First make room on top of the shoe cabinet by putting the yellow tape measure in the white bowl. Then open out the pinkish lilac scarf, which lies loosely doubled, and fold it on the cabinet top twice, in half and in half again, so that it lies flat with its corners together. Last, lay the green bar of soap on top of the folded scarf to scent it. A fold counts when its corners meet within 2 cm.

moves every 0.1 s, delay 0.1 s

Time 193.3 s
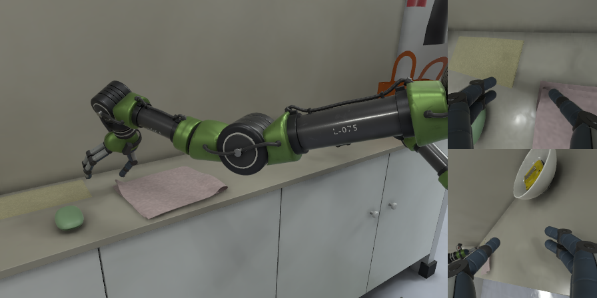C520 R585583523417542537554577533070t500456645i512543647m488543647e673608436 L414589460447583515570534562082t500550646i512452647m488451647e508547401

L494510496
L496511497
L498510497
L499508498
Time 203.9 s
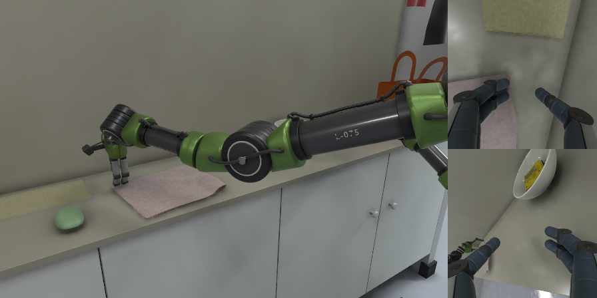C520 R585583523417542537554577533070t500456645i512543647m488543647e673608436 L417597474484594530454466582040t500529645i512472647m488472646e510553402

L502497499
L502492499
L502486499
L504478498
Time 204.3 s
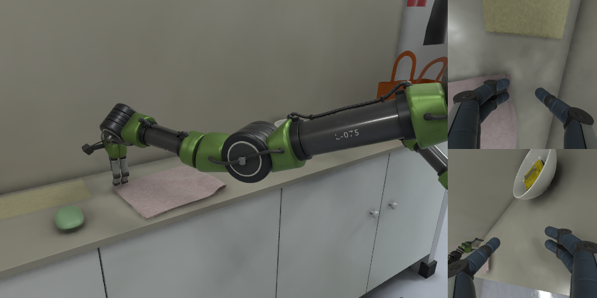C520 R585583523417542537554577533070t500456645i512543647m488543647e673608436 L417596474484594530454466582040t500529645i512472647m488472646e510553401

L507472497
L510470496
L510471496
L508480496
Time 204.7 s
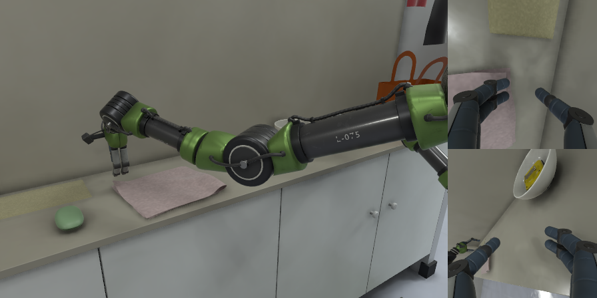C520 R585583523417542537554577533070t500456645i512543647m488543647e673608436 L418588473483594530454466582040t500529645i512472647m488472646e511555401

hold
hold
hold
hold
L501496495499504502500t500509500i500492500m500491500
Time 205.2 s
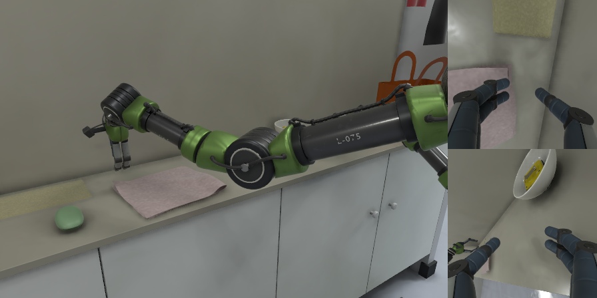C520 R585583523417542537554577533070t500456645i512543647m488543647e673608436 L420585472483594530454466582040t500529645i512472647m488472646e512556401

L500494489496509505500t500517500i500483500m500483500
L499490480493516509500t500520500i500480500m500480500
L498488473490523512500
L496486467488527515500
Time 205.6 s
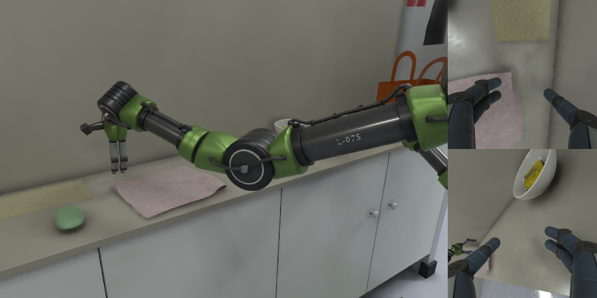C520 R585583523417542537554577533070t500456645i512543647m488543647e673608436 L419583468481594527466468588072t500545645i512456647m488456647e511556400

L496485464486530516500
L496484463486531516500
L495486462487531516500
L494490458490532516500
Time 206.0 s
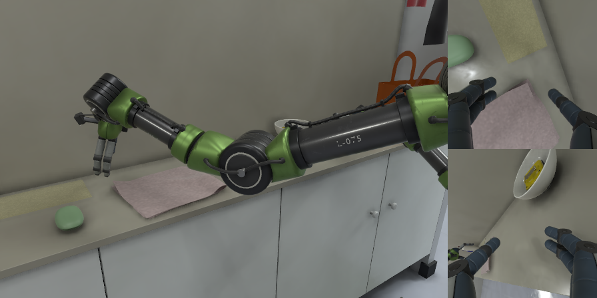C520 R585583523417542537554577533070t500456645i512543647m488543647e673608436 L417579457471594521502479598081t500550645i512451647m488452647e509556395

L493496454493532516500
L491502450496533516500
L490507447499533516500
L489510446501534515500
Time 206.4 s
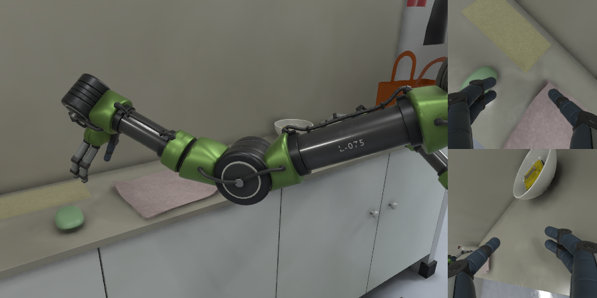C520 R585583523417542537554577533070t500456645i512543647m488543647e673608436 L414578442462589526540491591081t500550645i512451647m488452647e506557388

L489511447502532514500
L491508456502527512500
L494506467501521509500
L497502481
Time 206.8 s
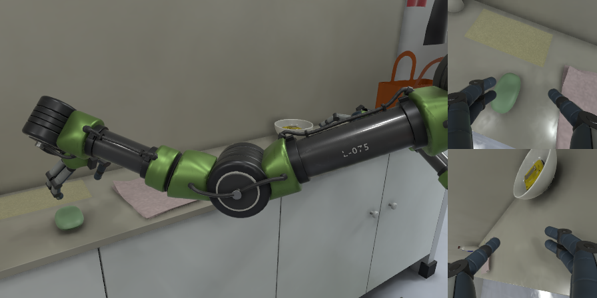C520 R585583523417542537554577533070t500456645i512543647m488543647e673608436 L410581426460582541570498572081t500550645i512451647m488451647e503556376

L500500491500506503500
L501499497500502501500
hold
hold
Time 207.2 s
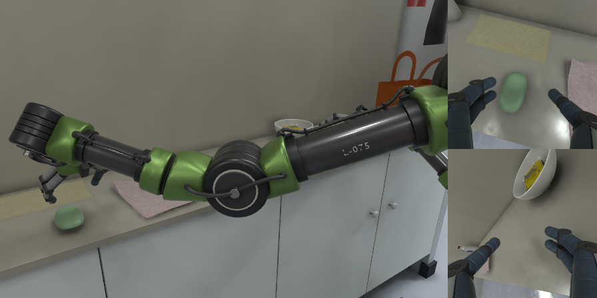C520 R585584523417542537554577533070t500456645i512543647m488543647e673608436 L409582423461581544575500566081t500550645i512451647m488451647e501554373

hold
L498504498501500501500
L495510498502501502500
L490520496503502503500
L488528496504503504500
